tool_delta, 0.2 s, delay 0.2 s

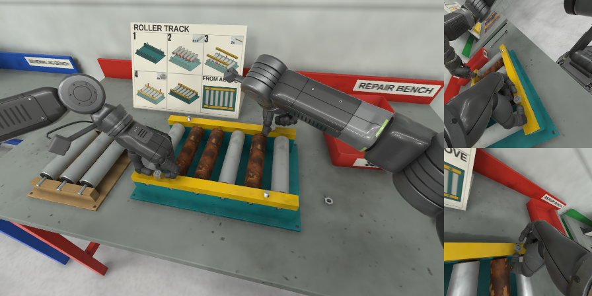R 134 385 453, 0 100 0, 68 0 74, 17, tips 17 24 106, 17 69 108, 7 43 74, -10 41 66, -21 39 60. L -159 387 295, 0 100 0, -98 0 22, 18, tips 17 -24 106, 17 -70 107, 6 -44 74, -10 -40 66, -21 -39 60. Base. Camera 456, -2 71 70, 100 3 0

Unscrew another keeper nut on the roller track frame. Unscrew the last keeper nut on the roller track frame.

R500500501500500500493t500505500i500494500m500500500r500500499l500500500 L500500500500500500493t500495500i500505501m500500499r500500500l500500500 B500500500
